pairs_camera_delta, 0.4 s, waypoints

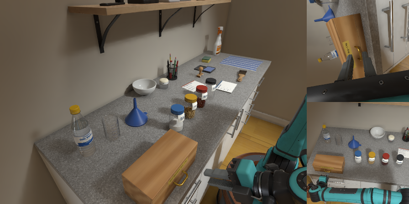R 164 214 478, -65 17 74, 42 89 17, 22. Camera 530, -1 -85 -53

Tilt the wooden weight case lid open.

position x=-60 y=+23 z=+29 rotation rx=+0.0 ry=+0.0 rz=+0.0
